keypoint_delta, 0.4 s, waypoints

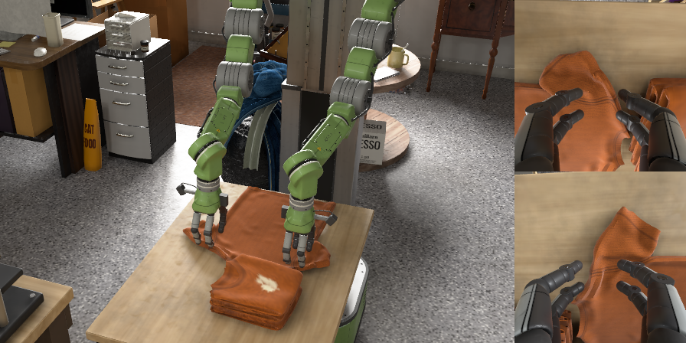R -119 981 1347, 0 100 -1, 33 1 94, 49, tips 19 -33 147, 18 33 146, -18 33 146, -18 -33 147. L 115 982 1267, 0 100 0, -33 0 -95, 50, tips 18 33 147, 18 -33 146, -18 -33 146, -18 33 146. Base. Camera 1024, 0 50 86, 100 -1 0

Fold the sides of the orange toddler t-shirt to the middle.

R481434540476500509526499490t500500500i500500500m500501500r500500500 L537434523526500495474501503t500500500i500500500m500500500r500500500 B500500500
